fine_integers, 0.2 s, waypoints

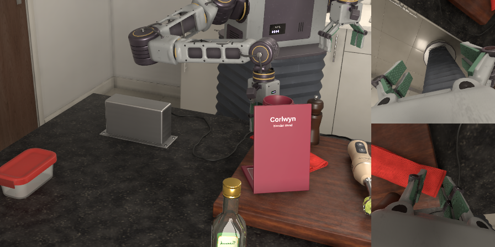R 512 -322 78, 9 2 -100, -97 -24 -9, 40. L 430 -7 270, 0 0 -100, 0 -100 0, 112. Camera 1790 -1124 761, -84 36 -41, 39 92 2
51195,-32210,7839,-24199,18862,-915,3992,43018,-658,27000,-31394,-11,31,11200

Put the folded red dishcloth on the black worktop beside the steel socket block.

51243,-32186,7439,-24192,18856,-927,3991,43006,-640,27002,-31406,-9,14,11200
